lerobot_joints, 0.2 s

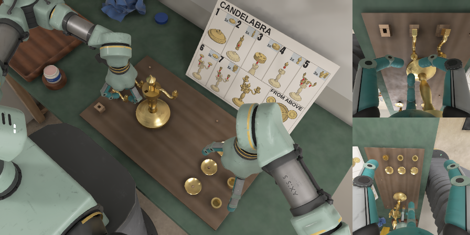R joints 109 61 -87 126 -114 124 53, 368 -280 271, 0 0 -100, -87 48 0, 142, tips 0 -82 147, 70 41 146, -71 41 147. L joints 83 38 -91 119 -131 107 77, 421 149 94, 0 0 -100, 87 50 0, 35, tips 0 25 133, 22 -12 132, -22 -13 133. Torso joints 360. Base. Camera 73 -321 1011, 38 28 -88, 64 -77 3
{"right_j1.pos": 109.1, "right_j2.pos": 60.6, "right_j3.pos": -87.3, "right_j4.pos": 126.3, "right_j5.pos": -114.1, "right_j6.pos": 124.1, "right_j7.pos": 53.3, "right_grip.pos": 100, "right_thumb_x.pos": 0.0, "right_thumb_y.pos": -82.0, "right_thumb_z.pos": 146.6, "right_index_x.pos": 70.4, "right_index_y.pos": 40.9, "right_index_z.pos": 146.5, "right_middle_x.pos": -70.6, "right_middle_y.pos": 41.0, "right_middle_z.pos": 146.6, "left_j1.pos": 83.2, "left_j2.pos": 38.1, "left_j3.pos": -91.2, "left_j4.pos": 118.8, "left_j5.pos": -131.3, "left_j6.pos": 106.6, "left_j7.pos": 76.9, "left_grip.pos": 25, "left_thumb_x.pos": 0.0, "left_thumb_y.pos": 25.2, "left_thumb_z.pos": 132.9, "left_index_x.pos": 21.9, "left_index_y.pos": -12.4, "left_index_z.pos": 132.2, "left_middle_x.pos": -22.2, "left_middle_y.pos": -13.2, "left_middle_z.pos": 132.7, "t1.pos": 359.5, "forward.pos": 0.0, "left.pos": 0.0, "turn_left.pos": 0.0}

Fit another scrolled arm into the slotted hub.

{"right_j1.pos": 109.2, "right_j2.pos": 60.6, "right_j3.pos": -87.3, "right_j4.pos": 126.3, "right_j5.pos": -114.1, "right_j6.pos": 124.1, "right_j7.pos": 53.3, "right_grip.pos": 100, "right_thumb_x.pos": 0.0, "right_thumb_y.pos": -82.1, "right_thumb_z.pos": 146.6, "right_index_x.pos": 70.5, "right_index_y.pos": 41.4, "right_index_z.pos": 146.4, "right_middle_x.pos": -70.6, "right_middle_y.pos": 41.3, "right_middle_z.pos": 146.5, "left_j1.pos": 82.8, "left_j2.pos": 38.2, "left_j3.pos": -91.5, "left_j4.pos": 118.4, "left_j5.pos": -131.8, "left_j6.pos": 106.0, "left_j7.pos": 76.7, "left_grip.pos": 25, "left_thumb_x.pos": 0.0, "left_thumb_y.pos": 25.5, "left_thumb_z.pos": 132.4, "left_index_x.pos": 22.0, "left_index_y.pos": -12.5, "left_index_z.pos": 132.1, "left_middle_x.pos": -22.1, "left_middle_y.pos": -13.2, "left_middle_z.pos": 132.7, "t1.pos": 359.6, "forward.pos": -0.1, "left.pos": 0.1, "turn_left.pos": 0.0}
